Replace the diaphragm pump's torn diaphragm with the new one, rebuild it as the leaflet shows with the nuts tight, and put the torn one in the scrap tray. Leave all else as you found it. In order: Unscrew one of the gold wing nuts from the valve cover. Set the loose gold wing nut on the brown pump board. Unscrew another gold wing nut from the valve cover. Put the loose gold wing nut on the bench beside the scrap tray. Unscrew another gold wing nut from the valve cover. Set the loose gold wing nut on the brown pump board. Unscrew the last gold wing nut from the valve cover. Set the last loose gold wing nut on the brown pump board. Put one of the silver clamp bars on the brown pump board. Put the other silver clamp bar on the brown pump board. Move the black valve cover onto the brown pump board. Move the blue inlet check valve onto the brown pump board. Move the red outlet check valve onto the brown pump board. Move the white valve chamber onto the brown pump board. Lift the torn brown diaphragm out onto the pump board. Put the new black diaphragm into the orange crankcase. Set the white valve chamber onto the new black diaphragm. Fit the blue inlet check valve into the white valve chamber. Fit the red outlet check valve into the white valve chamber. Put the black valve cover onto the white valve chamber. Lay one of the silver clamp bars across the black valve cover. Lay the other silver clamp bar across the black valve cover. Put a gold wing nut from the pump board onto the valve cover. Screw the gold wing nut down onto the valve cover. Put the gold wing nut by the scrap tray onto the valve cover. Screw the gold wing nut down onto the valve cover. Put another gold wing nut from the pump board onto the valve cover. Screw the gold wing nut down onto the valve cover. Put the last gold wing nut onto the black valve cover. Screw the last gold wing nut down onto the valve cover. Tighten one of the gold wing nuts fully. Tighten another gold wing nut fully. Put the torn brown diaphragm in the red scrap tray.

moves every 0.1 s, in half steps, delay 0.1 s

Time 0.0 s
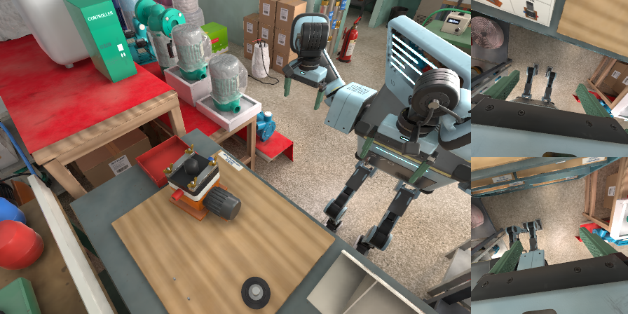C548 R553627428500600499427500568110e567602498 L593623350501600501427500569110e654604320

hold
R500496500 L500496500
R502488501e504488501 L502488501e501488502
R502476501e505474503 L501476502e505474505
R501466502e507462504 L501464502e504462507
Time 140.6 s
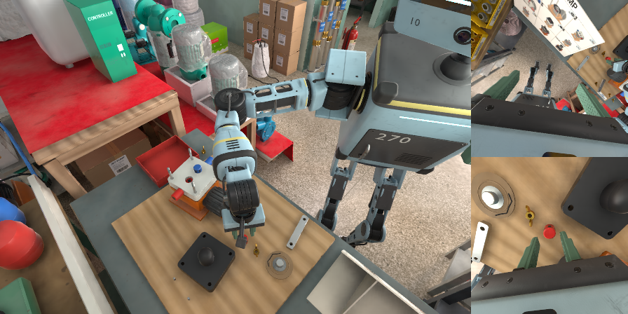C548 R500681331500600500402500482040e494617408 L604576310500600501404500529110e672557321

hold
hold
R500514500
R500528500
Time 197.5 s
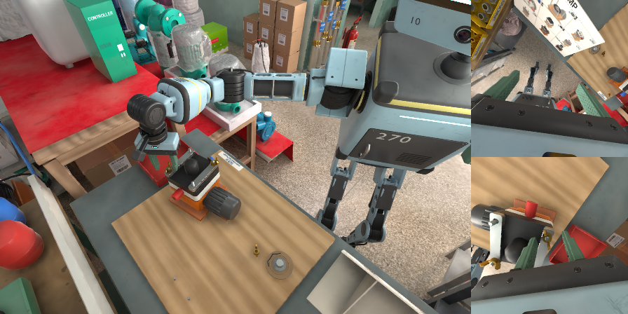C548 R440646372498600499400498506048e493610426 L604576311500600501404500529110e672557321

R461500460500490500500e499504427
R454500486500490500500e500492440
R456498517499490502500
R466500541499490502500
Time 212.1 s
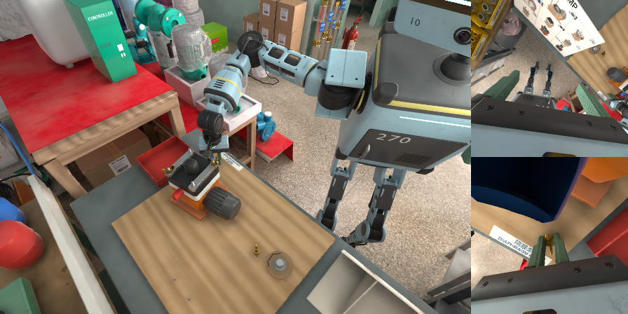C548 R474688415500600500400500492017e514600472 L604576310500600501404500529110e672557321

R497420497500480500500e516490517
R495406495500478500500e513488512
R489400489500476500500e507490506
R484402483500476500500e497494495
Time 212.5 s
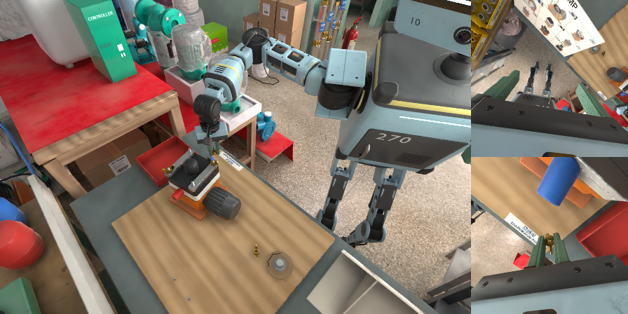C548 R473669413500600500403500476017e517598475 L604576310500600501404500529110e672557321

R478404475500476500500
R473406468500476500500
R465412460500476500500
R457422451502476501500
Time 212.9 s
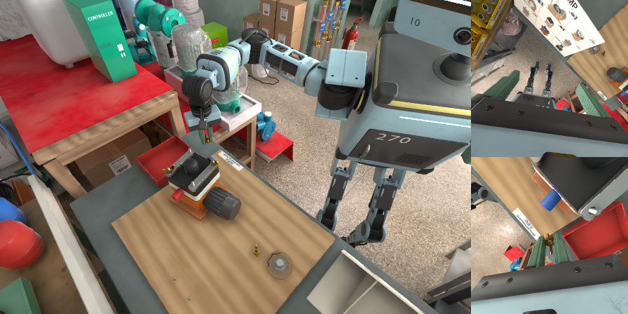C548 R467649407500600499409500459017e512597470 L604576310500600501404500529110e672557321

R452442441501476502500
R450464439499476502500
R461492452499476502500
R475512470500478500500
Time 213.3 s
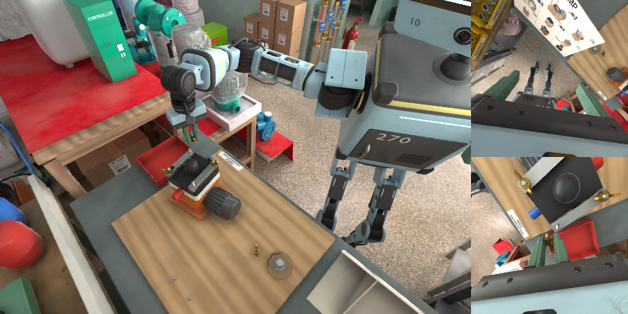C548 R458640395500600500417500444017e503599456 L604576310500600501404500529110e672557321

R487514486500486500500
hold
R500500500499500502500
hold
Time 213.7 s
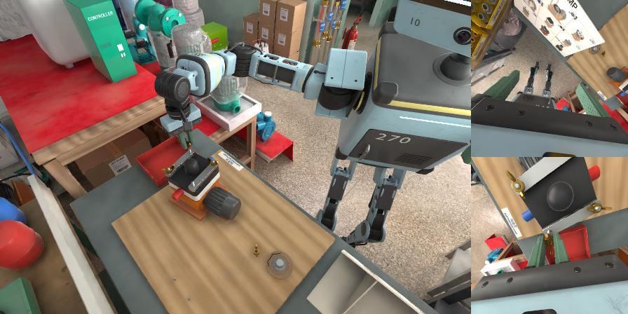C548 R456642393500600500421500439017e502600454 L604576310500600501404500529110e672557321

hold
R501510498
R501518496
R501520498
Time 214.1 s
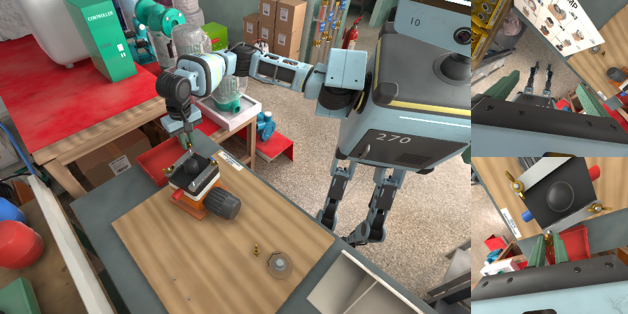C548 R456644393500600500421500439017e502600455 L604576310500600501404500529110e672557321

R500520500
R500522500
R500520500500508500500
R500514500500546500500e498508499
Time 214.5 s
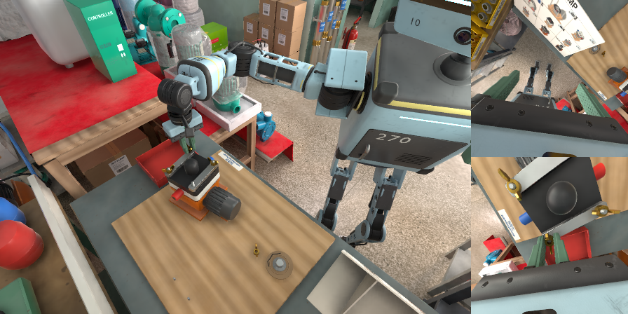C548 R456648393500600500420500440017e502600455 L604576310500600501404500529110e672557321

R500504500500580500500
R500502500500564500500
hold
hold
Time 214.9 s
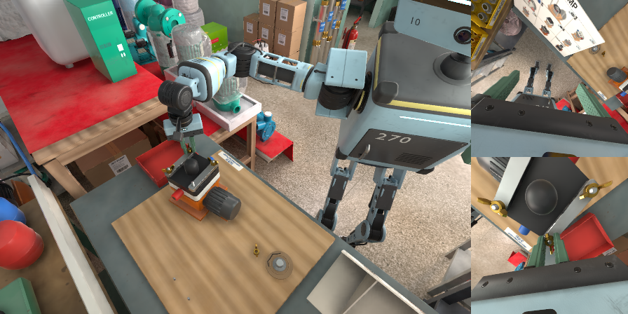C548 R456649393500600499403500476017e502600455 L604576310500600501404500529110e672557321

hold
R499500502500500500531
R501496502
R505488503
R511482507
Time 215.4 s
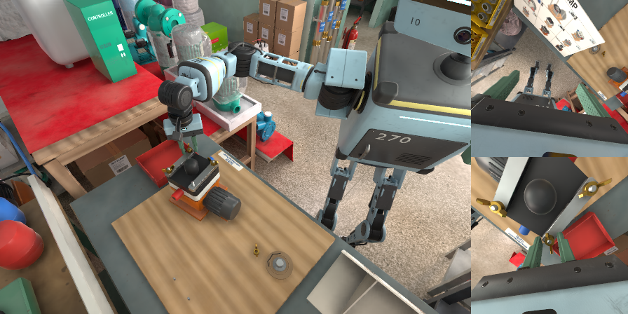C548 R457648393500600500403500476043e502600456 L604576310500600501404500529110e672557321

R511488530500496500500
R512496549500492500500
R525500546501490498500
R540502527501490498500
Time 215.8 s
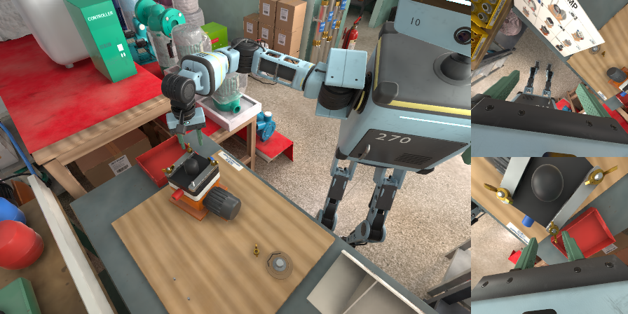C548 R459646400500600500404500472048e507598463 L604576310500600501404500529110e672557321

R544500497500490500500
R545500471500490500500
R530498450500490500500
R511500443501488498500
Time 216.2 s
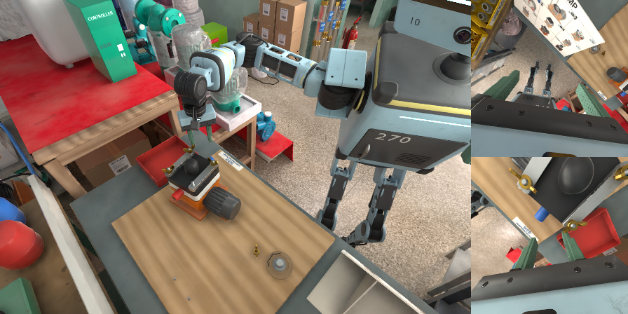C548 R468646398499600500406499466048e507597463 L604576311500600501404500529110e672557321

R484500450501488498500
R463500467500490500500
R452500495500490500500
R451500522500490500500
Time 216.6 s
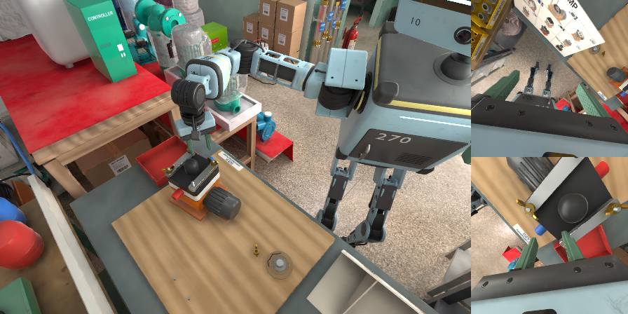C548 R464646390500600500409500458047e503600455 L604576310500600501404500529110e672557321

R461500545499490502500e508504517
R476500560499490502500e520496534
R498500560499490502500e526488542
R525502544500490500500
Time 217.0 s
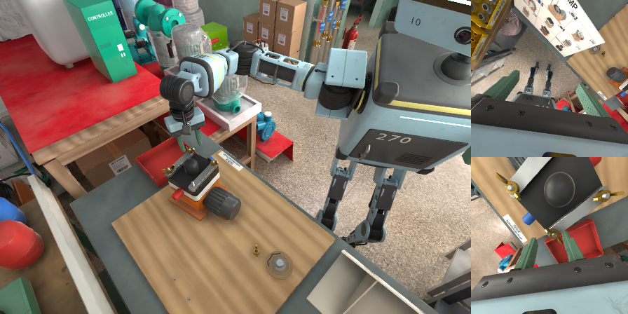C548 R457646399500600500413500451048e506599461 L604576310500600501404500529110e672557321

R543500518500492500500
R551500495502492501500
R544498466500490500500
R530498450500488500500
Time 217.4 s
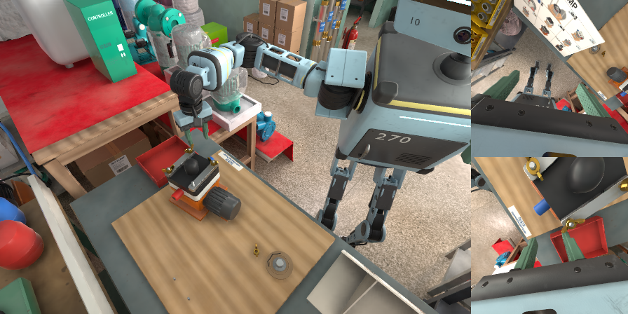C548 R466646402499600500416499446048e509597465 L604576310500600501404500529110e672557321

R508500446501488498500
R483500454501490498500
R459500474498490499500
R449500499498490501500
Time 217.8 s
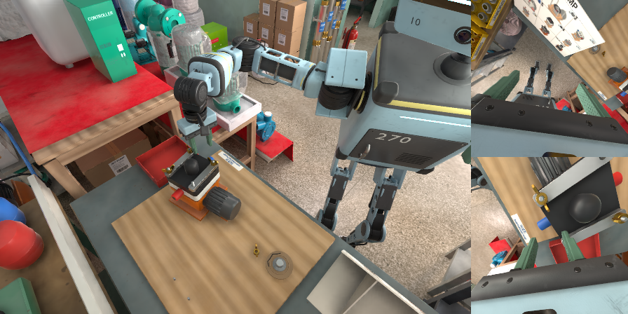C548 R465646392500600500421501439047e504599457 L604576310500600501404500529110e672557321

R448500525499490502500
R456500546500490500500
R479502556500490500500e517498529
R504502555500490500500
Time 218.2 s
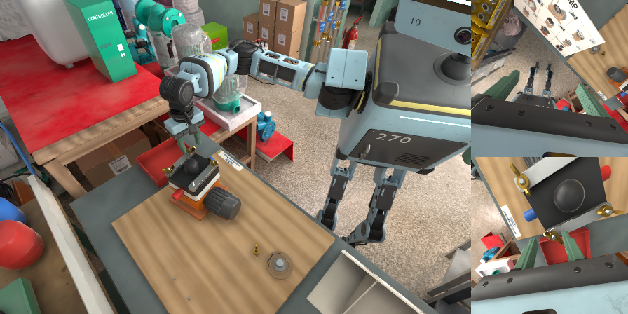C548 R456646398501600500426500433048e505599459 L604576310500600501404500529110e672557321

R529500537500490500500
R545500516502492501500
R551500489500492500500
R547500465500490500500
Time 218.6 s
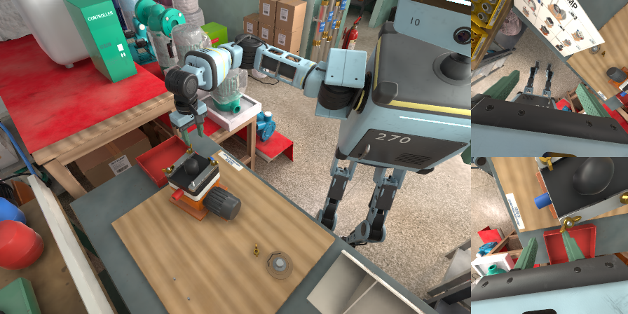C548 R462646404500600500430500428048e509597466 L604576310500600501404500529110e672557321

R528498450500488500500
R506498448500488500500
R476500460500490500500
R454500479498490499500
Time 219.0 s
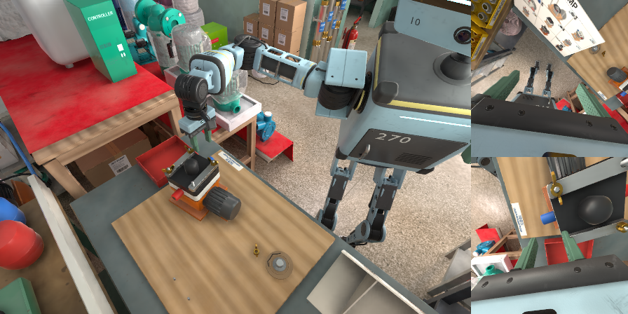C548 R466646395500600500436500423047e505599460 L604576310500600501404500529110e672557321

R443500505498490499500
R443500528500490500500
R461500545
R482502545
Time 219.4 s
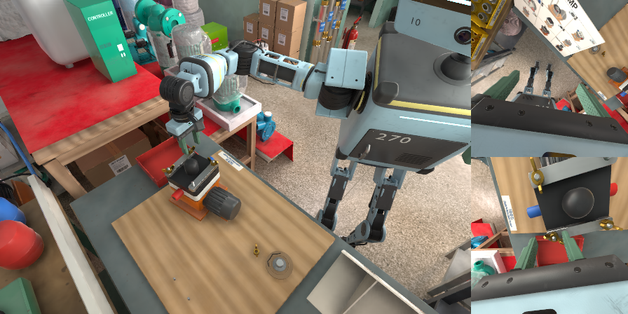C548 R456646397501600500442501418048e504599457 L604576310500600501404500529110e672557321

R502500499e501506502
R514498450
R512500447
hold
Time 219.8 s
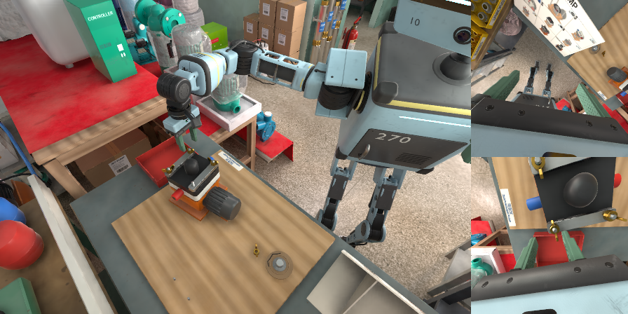C548 R456646394500600500442500418048e502601455 L604576311500600501404500529110e672557321

hold
hold
hold
R501500498
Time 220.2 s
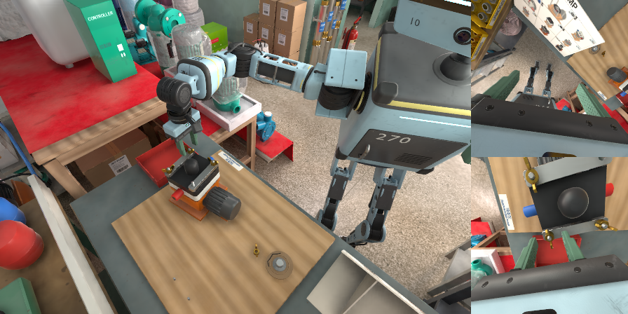C548 R456646393500600500442500419048e502601455 L604576311500600501404500529110e672557321

hold
R501500498
hold
hold
hold
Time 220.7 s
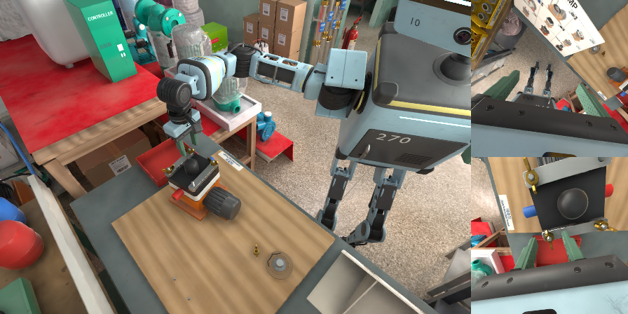C548 R456646393500600500442500419048e502601454 L604576310500600501404500529110e672557321

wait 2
R503470495500506500500
R510444486500512500488
R528446464499516502500
R547466442500520500500
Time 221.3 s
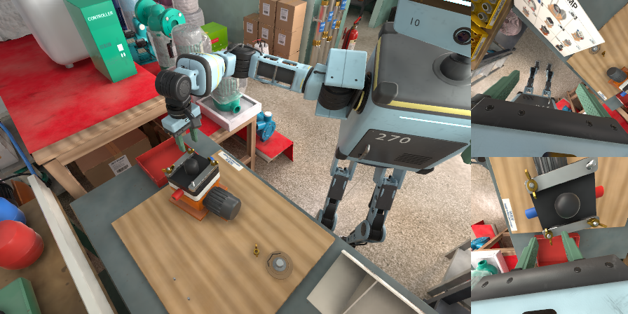C548 R459638389500600500436500423036e501601452 L604576310500600501404500529110e672557321

R558488424500522500500
R562504417500524500500
R562518415500524500500
R562524417501524498500
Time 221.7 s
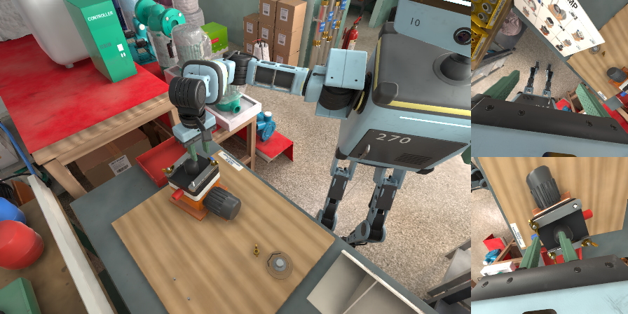C548 R472638372499600500424499435036e497604442 L604576310500600501404500529110e672557321

R561530419501522498500
R561534419500522500500
R559538421500524500500
R559542421500524500500
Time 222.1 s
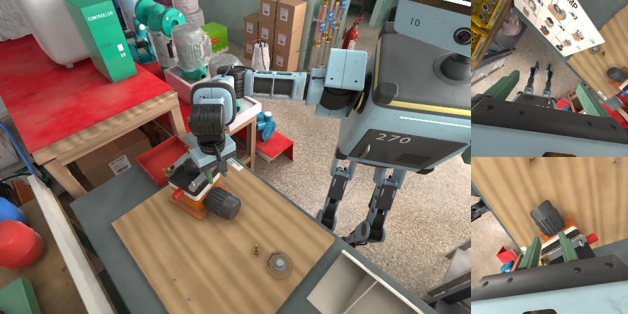C548 R485645354500600500414500450036e493610428 L604576310500600501404500529110e672557321

R558548423500524500500e495524432
R558552424500522500500
R555552428498522499500
R554560430498524499500
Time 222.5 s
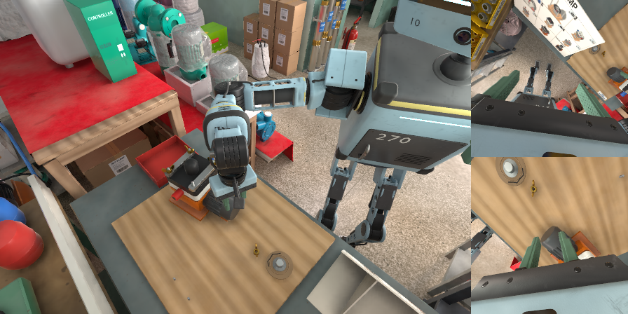C548 R497656338500600500406500465036e493616413 L604576310500600501404500529110e672557321

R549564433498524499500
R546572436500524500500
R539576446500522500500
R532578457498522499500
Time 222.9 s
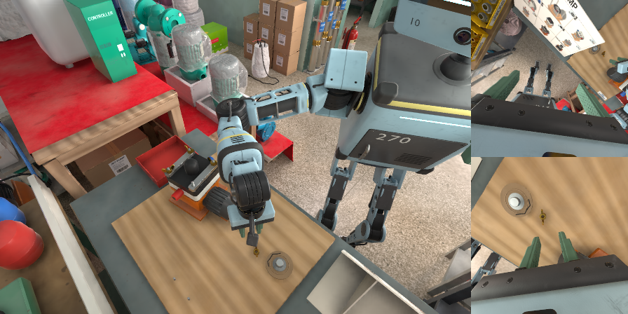C548 R507671324500600500402500482036e496624400 L604576310500600501404500529110e672557321

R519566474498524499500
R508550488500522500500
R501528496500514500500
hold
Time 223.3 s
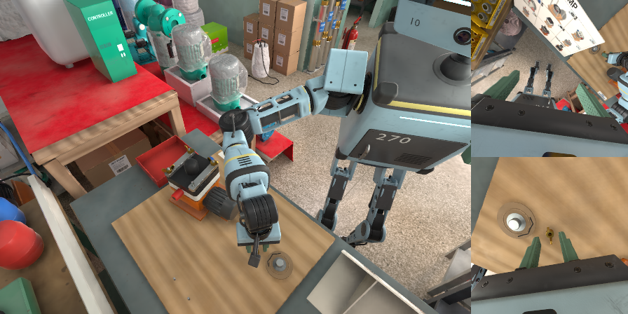C548 R510682321500600500400500497036e498629397 L604576310500600501404500529110e672557321

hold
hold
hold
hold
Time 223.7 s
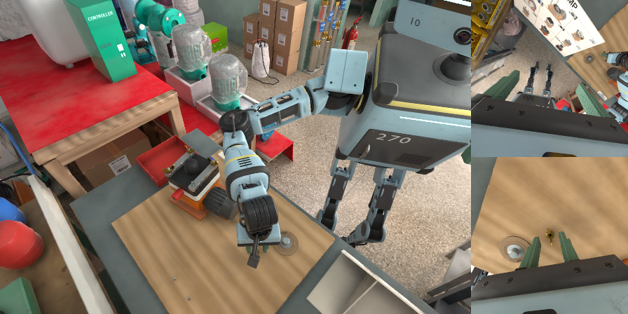C548 R509682321500600500400500497036e498629397 L604576310500600501404500529110e672557321

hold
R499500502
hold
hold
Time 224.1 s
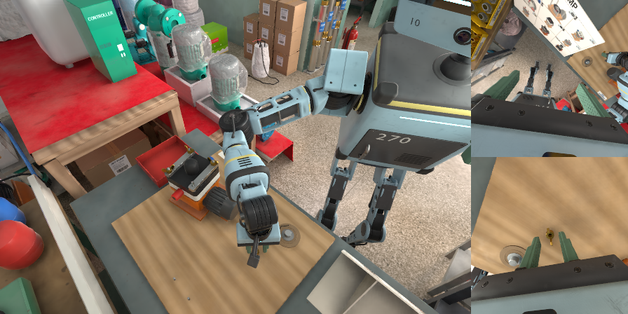C548 R509682321500600500400500497036e498629397 L604576310500600501404500529110e672557321

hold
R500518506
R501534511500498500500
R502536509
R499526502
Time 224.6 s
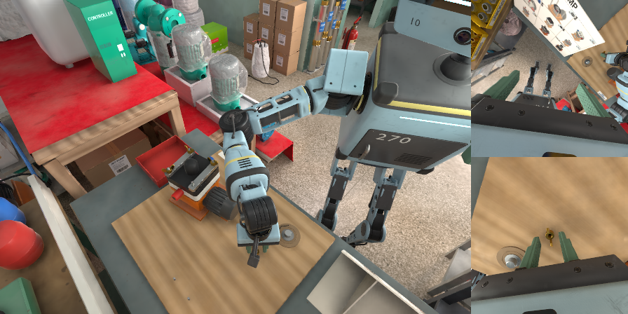C548 R510687322500600500400500496036e498630399 L604576310500600501404500529110e672557321

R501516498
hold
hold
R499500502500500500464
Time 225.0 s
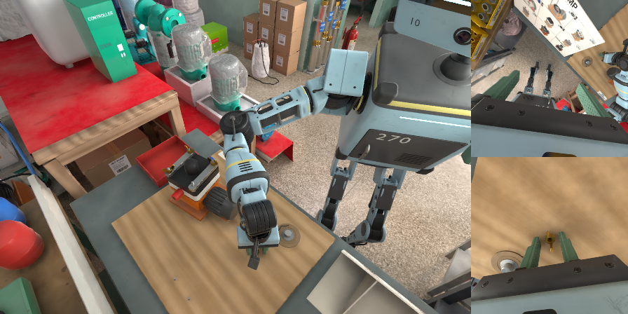C548 R510690322500600500400500496036e498631398 L604576310500600501404500529110e672557321

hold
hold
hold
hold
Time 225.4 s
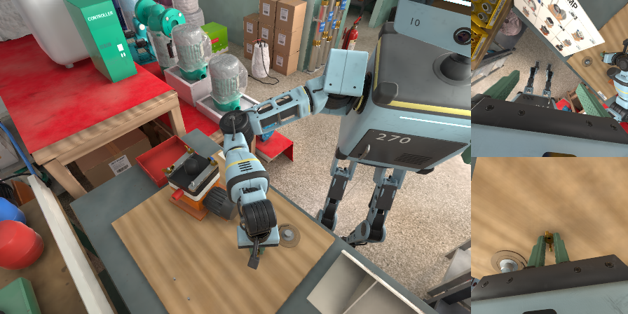C548 R510690323500600500400500496017e498631399 L604576310500600501404500529110e672557321

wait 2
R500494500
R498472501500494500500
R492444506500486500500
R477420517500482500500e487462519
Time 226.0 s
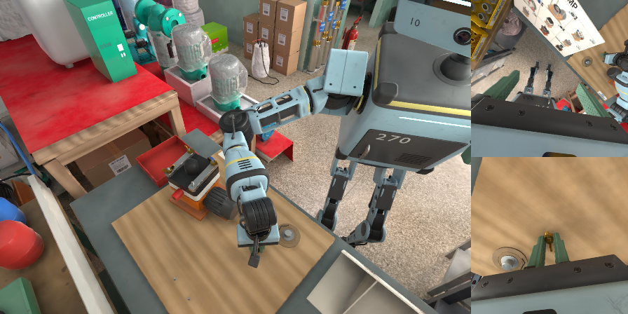C548 R509684323500600500400500491017e497629399 L604576310500600501404500529110e672557321

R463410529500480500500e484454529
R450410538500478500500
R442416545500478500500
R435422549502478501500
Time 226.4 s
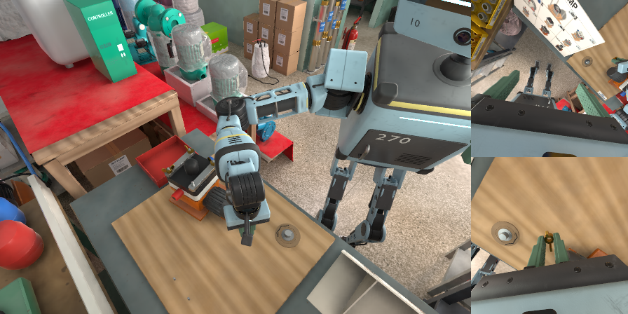C548 R499665331500600499403500476017e494620407 L604576310500600501404500529110e672557321

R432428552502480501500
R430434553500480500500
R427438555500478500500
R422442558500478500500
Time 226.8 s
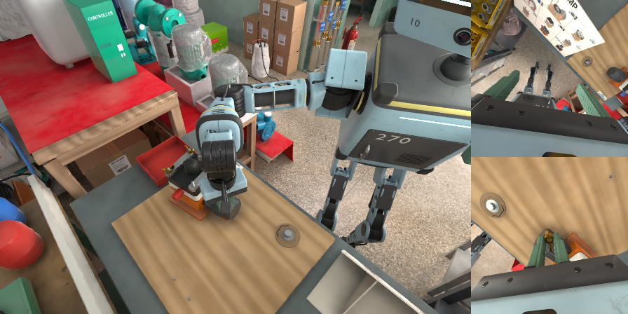C548 R484650342501600500408500460017e493614417 L604576310500600501404500529110e672557321

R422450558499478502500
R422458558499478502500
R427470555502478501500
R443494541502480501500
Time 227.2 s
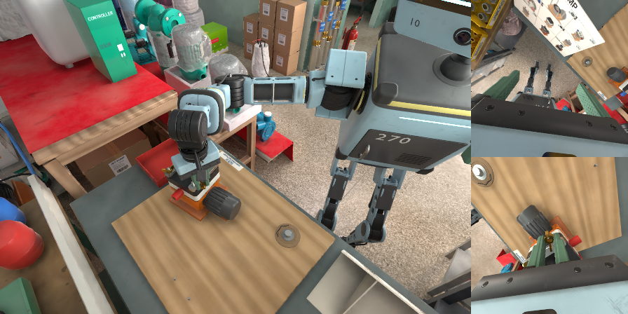C548 R468641355501600500416500446017e493611423 L604576310500600501404500529110e672557321

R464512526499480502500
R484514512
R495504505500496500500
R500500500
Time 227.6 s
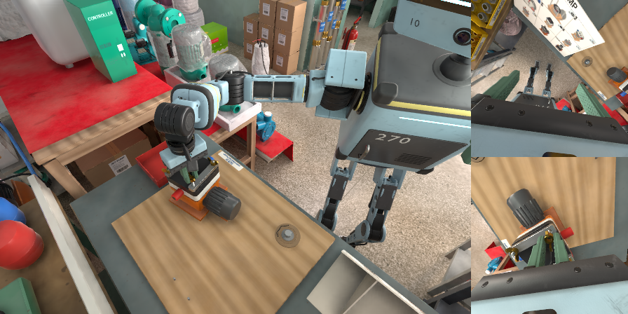C548 R463642359500600500421500438017e493610426 L604576310500600501404500529110e672557321

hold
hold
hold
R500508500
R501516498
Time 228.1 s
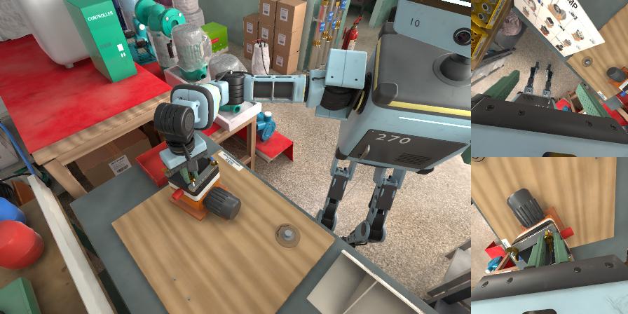C548 R463643359500600500421500438017e493610426 L604576310500600501404500529110e672557321

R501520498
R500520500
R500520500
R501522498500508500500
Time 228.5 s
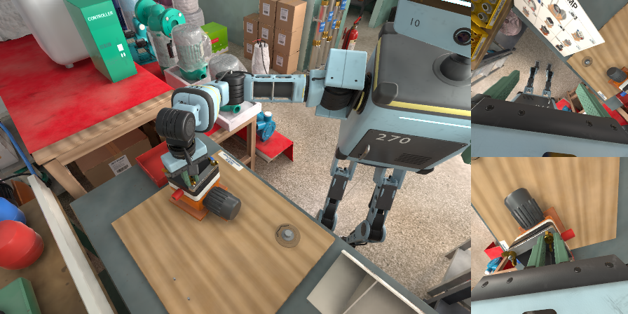C548 R463647359500600500421500439017e493611427 L604576310500600501404500529110e672557321

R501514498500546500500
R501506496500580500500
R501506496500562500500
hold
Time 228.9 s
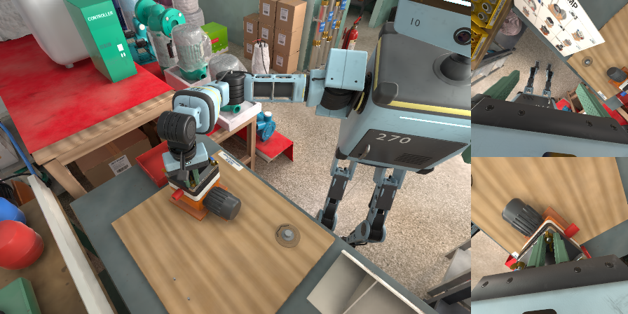C548 R463648359500600500403500474017e493611427 L604576311500600501404500529110e672557321

hold
hold
R501504496500500500531
R501500496
R497492497
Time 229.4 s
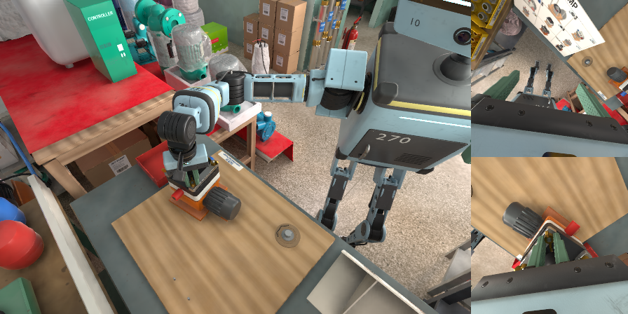C548 R463649358500600500403500475029e493611427 L604576310500600501404500529110e672557321

R491482494
R489486470500496500500e496502460
R486494451500492500500
R475498454500490500500
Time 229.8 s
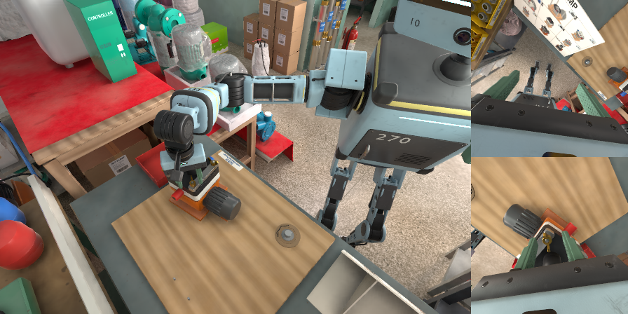C548 R461646354500600500404500473048e493612420 L604576311500600501404500529110e672557322

R460500473500492500500
R453500504499492502500
R456500532499490502500
R471500552499490502500
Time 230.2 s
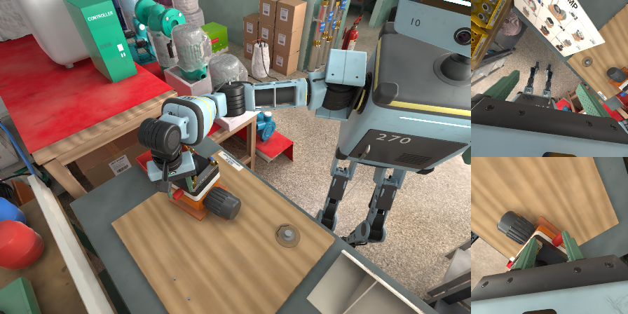C548 R454646351500600500406500467048e493612414 L604576310500600501404500529110e672557321

R491502558500490500500
R514502549500490500500
R535500530500490500500
R549500503500490500500
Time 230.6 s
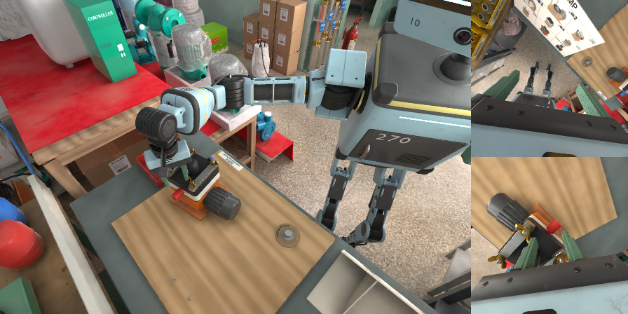C548 R453646361500600500408500460047e493610426 L604576310500600501404500529110e672557321

R551500479500490500500
R542500453501490498500
R522500440501490498500
R499498442500490500500
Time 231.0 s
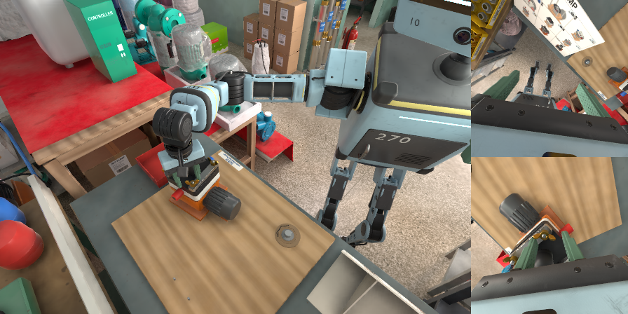C548 R462646356500600500411500454048e493612421 L604576311500600501404500529110e672557321

R475498454500490500500
R457498482500490500500
R450500507500490500500
R456500534499492502500
